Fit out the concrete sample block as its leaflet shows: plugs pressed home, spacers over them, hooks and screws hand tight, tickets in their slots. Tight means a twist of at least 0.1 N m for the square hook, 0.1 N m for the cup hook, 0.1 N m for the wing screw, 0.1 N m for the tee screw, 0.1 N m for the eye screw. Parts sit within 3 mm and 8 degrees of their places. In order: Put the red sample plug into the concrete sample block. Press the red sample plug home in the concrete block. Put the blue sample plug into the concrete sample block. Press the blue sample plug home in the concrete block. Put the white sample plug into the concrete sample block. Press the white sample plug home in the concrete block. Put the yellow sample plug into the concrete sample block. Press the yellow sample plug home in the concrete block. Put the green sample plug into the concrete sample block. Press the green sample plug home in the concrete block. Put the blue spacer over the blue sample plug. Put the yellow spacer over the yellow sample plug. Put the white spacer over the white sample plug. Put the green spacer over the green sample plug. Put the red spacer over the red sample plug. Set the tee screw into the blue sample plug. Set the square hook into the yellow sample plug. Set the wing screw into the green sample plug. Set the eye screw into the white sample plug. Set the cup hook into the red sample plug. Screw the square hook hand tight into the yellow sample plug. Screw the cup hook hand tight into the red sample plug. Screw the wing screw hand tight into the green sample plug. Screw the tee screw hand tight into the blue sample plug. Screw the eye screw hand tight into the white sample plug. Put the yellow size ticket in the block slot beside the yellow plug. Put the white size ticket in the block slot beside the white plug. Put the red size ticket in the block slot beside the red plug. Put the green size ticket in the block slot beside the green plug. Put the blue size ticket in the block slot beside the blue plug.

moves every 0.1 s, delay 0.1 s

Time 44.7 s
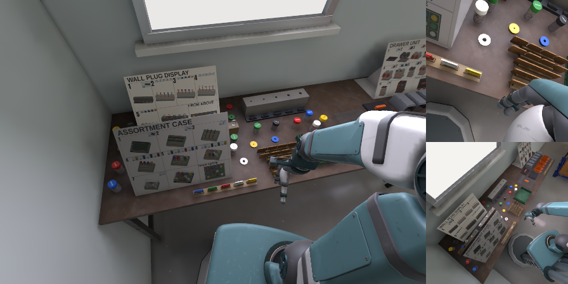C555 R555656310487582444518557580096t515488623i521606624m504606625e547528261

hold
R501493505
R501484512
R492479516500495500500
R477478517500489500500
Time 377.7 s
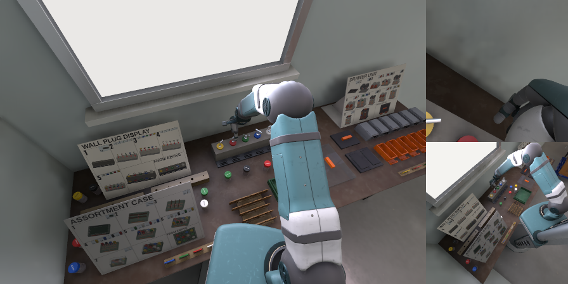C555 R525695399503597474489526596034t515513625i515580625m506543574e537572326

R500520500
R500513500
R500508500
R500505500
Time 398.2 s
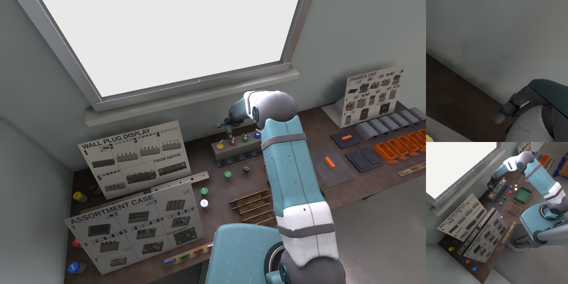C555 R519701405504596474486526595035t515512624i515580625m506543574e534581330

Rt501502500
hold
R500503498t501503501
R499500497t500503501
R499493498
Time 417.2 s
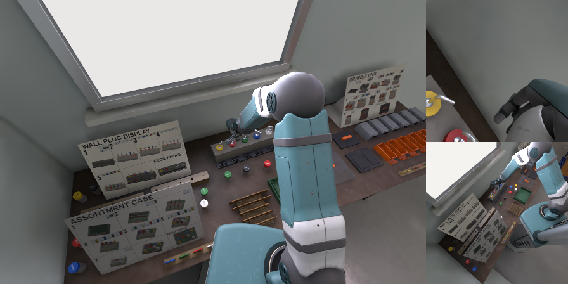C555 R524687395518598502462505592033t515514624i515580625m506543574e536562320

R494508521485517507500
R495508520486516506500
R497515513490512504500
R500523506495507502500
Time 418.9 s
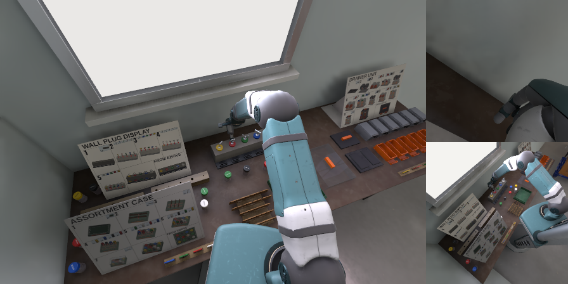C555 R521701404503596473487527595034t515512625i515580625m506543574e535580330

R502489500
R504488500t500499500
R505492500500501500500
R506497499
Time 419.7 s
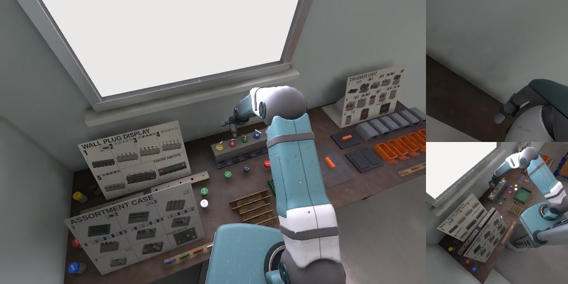C555 R525697402503597474490526596032t516515624i515580625m506543574e537574327

R500501489500499500500
R496502488t499493500
R492502489500498500500t499490500
R489500493500498500500t501492500
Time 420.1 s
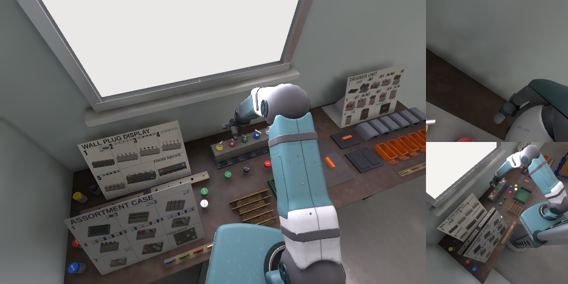C555 R524697398503597474489526596028t513519624i515580625m506543574e536572326

R487500495500498500500t504489501
R487500498500498500500t508488501
R488500501500498500500t513487502
R490500505t517488502
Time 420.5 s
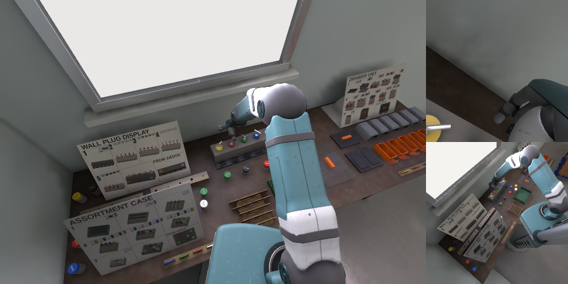C555 R519696398504597475485526595030t503517623i515580625m506543574e533573326

R495501506t520489501
R499500508t523492501
R503500508500502500500t526496501
R507501508500503500500t527498501
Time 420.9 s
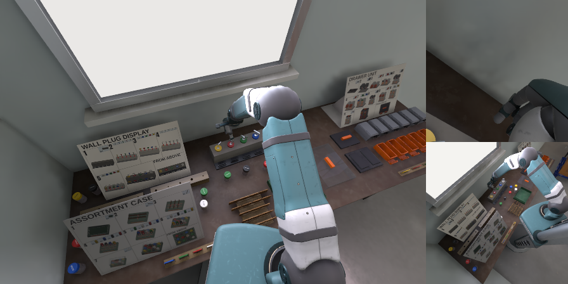C555 R517696402505597475484526595038t507508623i515580625m506543574e533575327

R508502505t525499500
R509501503501503500500t514501499
R507500502t510504499
Rt507505500
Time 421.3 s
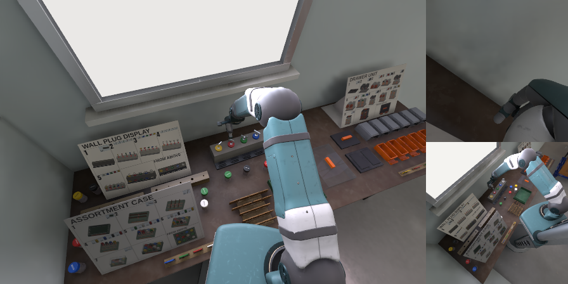C555 R520697404504597474486526596040t524507624i515580625m506543574e534576328

R500501501500501500500t505506500
R497503499500500500500t496505500
R496505497t488502500
R495506496500499500500t488501500
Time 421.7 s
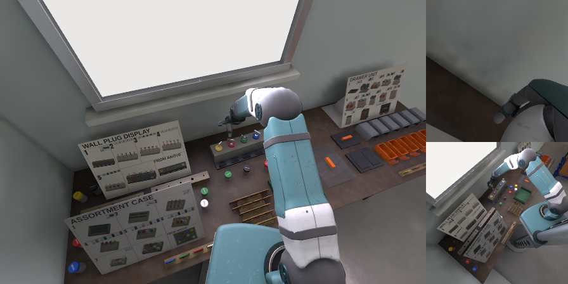C555 R520698403504597475486526596034t526513624i515580625m506543574e534577328

R497507496
R498506496t497500500
R499505498
R500505500t499500500
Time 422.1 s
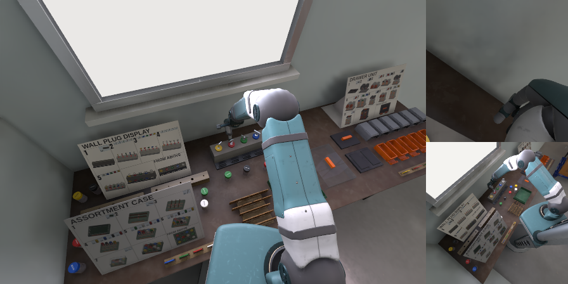C555 R518700402504597474485526595033t516514624i515580625m506543574e533578329

R501505500
R501506499
hold
Rt498500500
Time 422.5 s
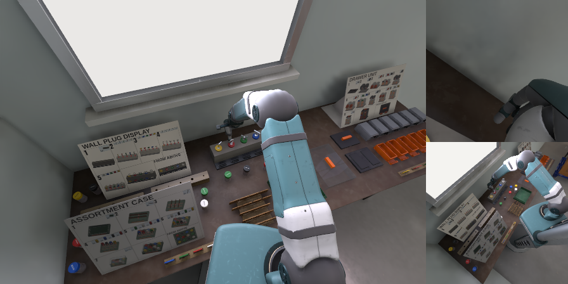C555 R518701402504597474486526595034t516513624i515580625m506543574e533579329

R501502499
R500498499t498500501
R500489499
R500479498501499500500
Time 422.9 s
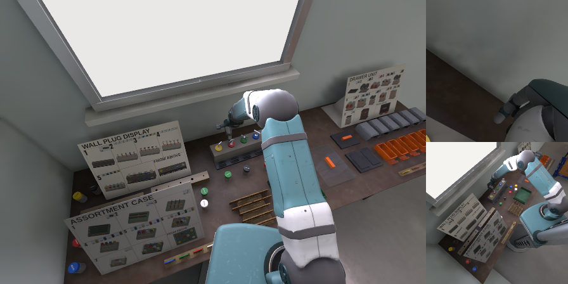C555 R518699402504596474486526595033t515513625i515580625m506543574e534577328

R500473496503497499500
R501473494505494498500
R504480488510489496500t501499499
R507488482514484494500
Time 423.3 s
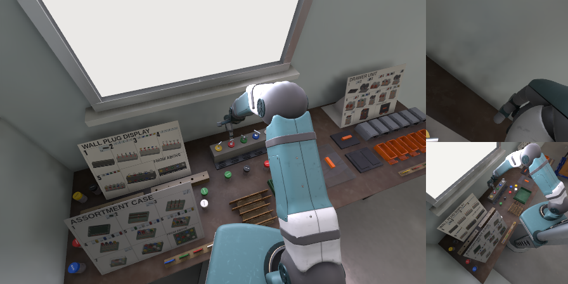C555 R519689399509598484477518596034t515513625i515580625m506543574e534567322

R509493479515483493500
R509495480515485492500
R508496484512489493500
R506497488507493495500
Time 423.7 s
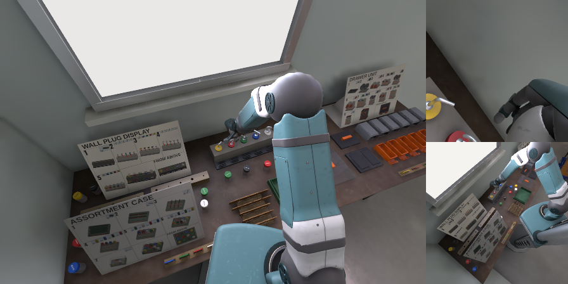C555 R523686392521597508457501590034t515513624i515580625m506543574e535559317

R504499494503496497500
R501500499501499499500
hold
R500500500
R500501500499501500500
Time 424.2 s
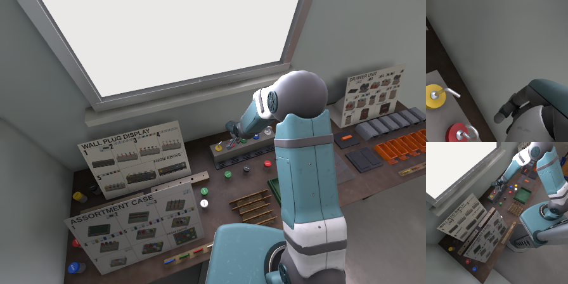C555 R524686391523597512454500589034t515513624i515580625m506543574e535558316

R499502506496504502500
R497503512492508505500
R494504518488512507500
R492505521486515508500
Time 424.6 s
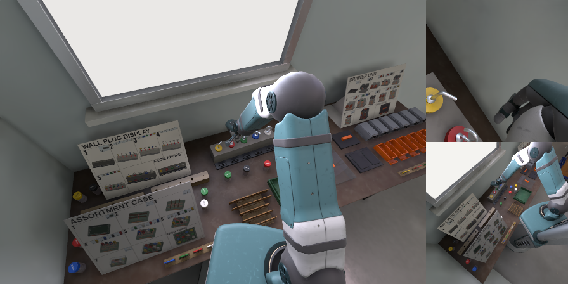C555 R523687394518598502461505592034t515513624i515580625m506543574e535561319

R492506523485517507500
R494508522485516506500
R496516515490512504500
R498523507495507502500
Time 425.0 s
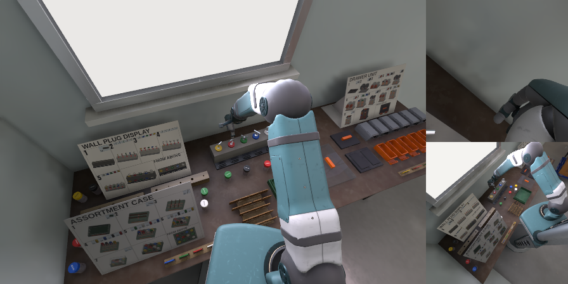C555 R520690402506597477483523596034t515513624i515580625m506543574e534572326

R499525501
R500522499
R500515500
R500509500
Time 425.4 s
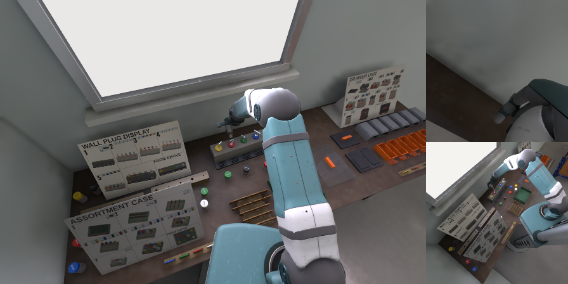C555 R519700403504597474486526595034t515513624i515580625m506543574e534579329

R500506500
R500506500
Rt500501501
R501506498t500503501
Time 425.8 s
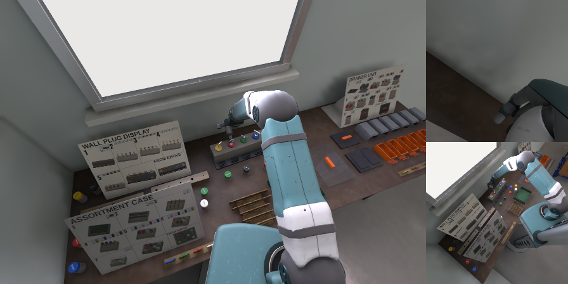C555 R519701404504597474486526595036t515511624i515580625m506543574e534580330

hold
Rt500504500
R501505498
R500500499t500504500
R500493500t499504500
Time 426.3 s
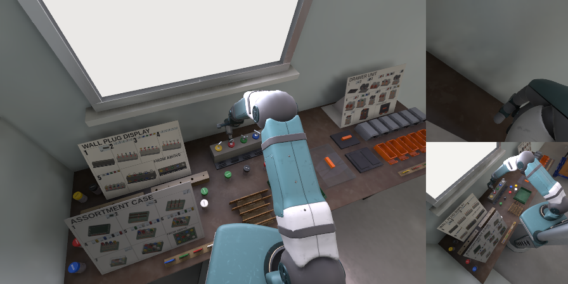C555 R519701404504596473486527595035t516512624i515580625m506543574e534580330

R501488500
R503488500t499500500
R505492500500501500500t500498500
R507497499500502500500
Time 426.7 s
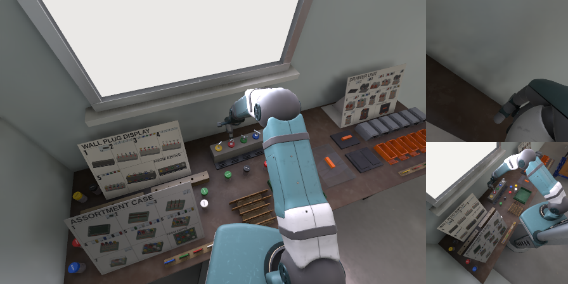C555 R520697404504597475486526596032t515515624i515580625m506543574e535576328

R508500497
R509500494500501500500
R507500492500501500500
R504500490
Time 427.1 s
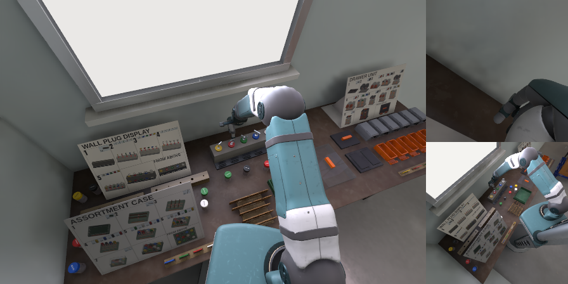C555 R523697402503597474488526596033t515514624i515580625m506543574e536574327

R500500488
R497502487499499500500t499494500
R494503488499498500500t500489501
R492503489500498500500t501484501
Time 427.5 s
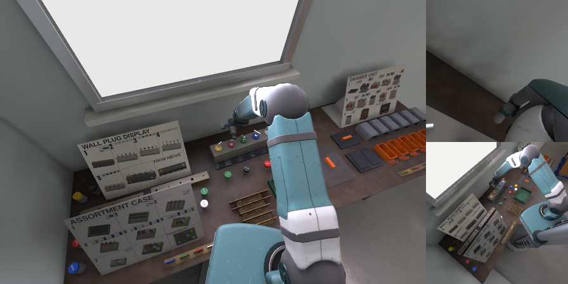C555 R523696398503597475488526596021t514526623i515580625m506543574e535572326

R489504491500498500500t503480501
R488504494500498500500t506478501
R489503499t511477501
R490502502500499500500t514478501
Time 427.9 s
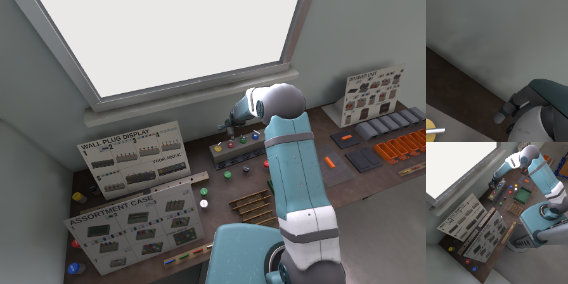C555 R518696398504597475484526595027t504520622i515580625m506543574e533573325

R495501504t517481501
R500501506t518483501
R506501506500502500500t517485500
R509500506500503500500t516489499
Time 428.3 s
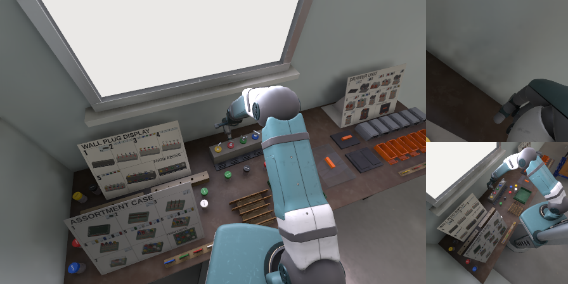C555 R516697401505597474483526595039t512508624i515580625m506543574e533575327

R508499505t508498500
R507500504t494510501
R505501503500501500500t490513501
Rt492510500
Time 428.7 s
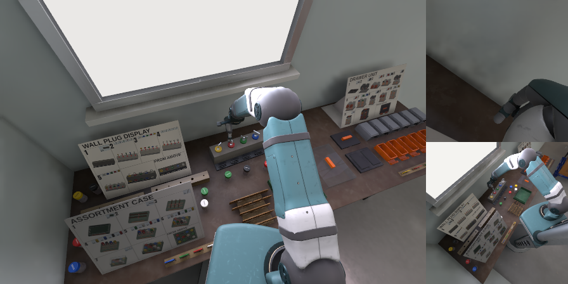C555 R519697403504597474485526595041t521506625i515580625m506543574e534576328

R498501499
R496503498
R494506497501499500500
R493508496501498500500
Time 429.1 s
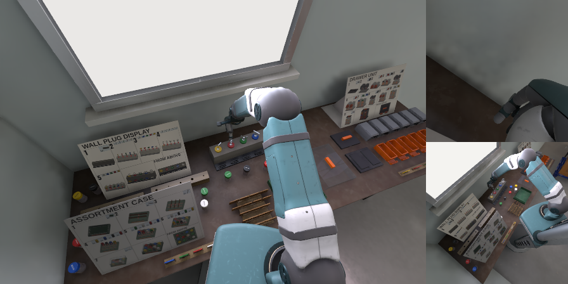C555 R519698403504597474486526595034t516513624i515580625m506543574e533577328

R496508496
R499507497
R500505499
R500504500
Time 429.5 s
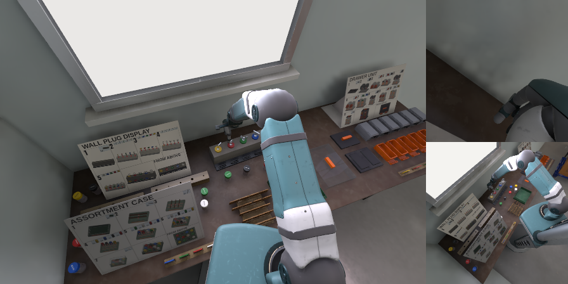C555 R517701402504597475484525595034t516513624i515580625m506543574e533578329

R501506499
R501506499
R501507499t500502500
R501506499500500500500t499503500
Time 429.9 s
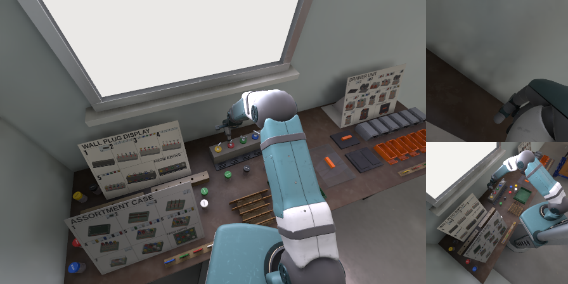C555 R517701402504597475484526595036t516511624i515580625m506543574e533579329

R501503498
R500498498t499504500
R500489499
R500479500
